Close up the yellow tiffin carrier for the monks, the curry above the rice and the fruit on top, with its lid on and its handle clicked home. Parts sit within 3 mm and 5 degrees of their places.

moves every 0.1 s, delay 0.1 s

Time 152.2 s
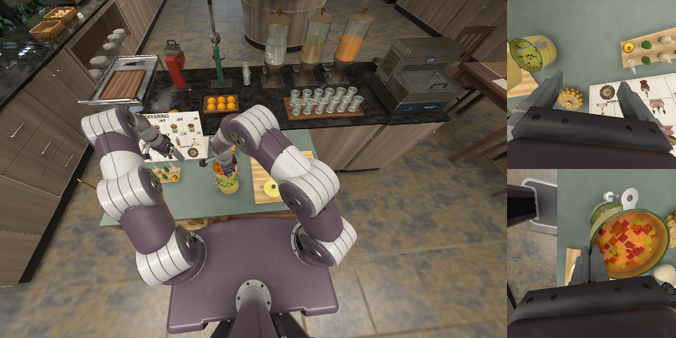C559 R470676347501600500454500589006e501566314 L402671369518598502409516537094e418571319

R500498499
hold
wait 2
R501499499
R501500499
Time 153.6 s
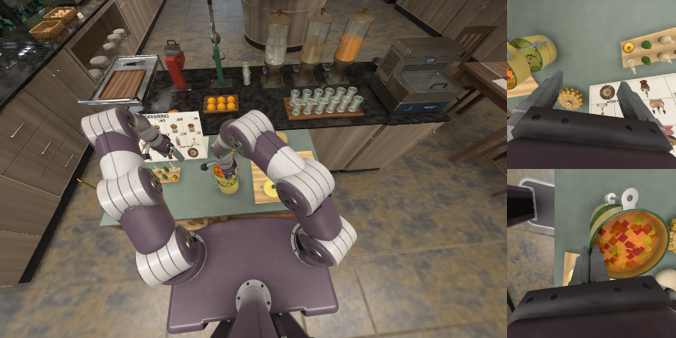C559 R470684348500600500453500588006e500571316 L402671369518598502409516537094e418571319

R501506499
R501504499
R501503499
R501501499
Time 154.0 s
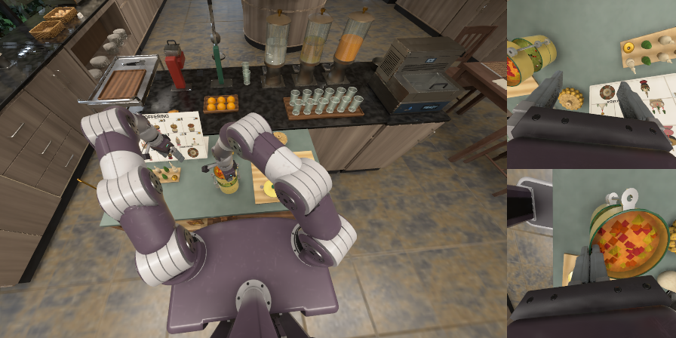C559 R470687347500600500453500588006e499573317 L402671369518598502409516537094e418571319

hold
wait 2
R501499499
R501500499
R501501499
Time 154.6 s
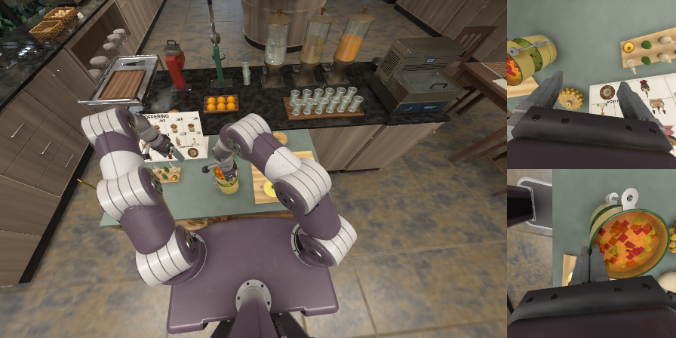C559 R470688347500600500453500588006e499574317 L402671369518598502409516537094e418571319

R501502499
R501503499501501500500
R501504499
R501505499
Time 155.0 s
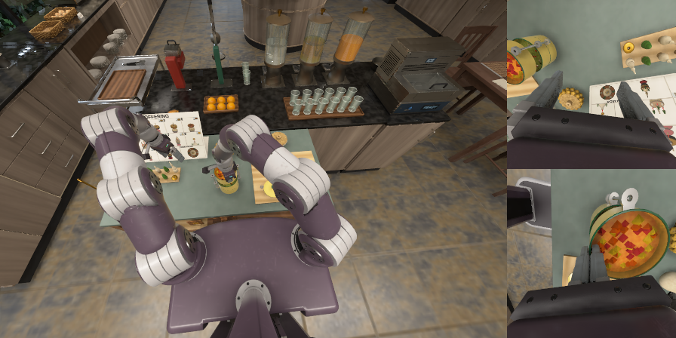C559 R470690347500600500454500589006e498576317 L402671369518598502409516537094e418571319

R501505500
R501505500
R501504500
R502504499
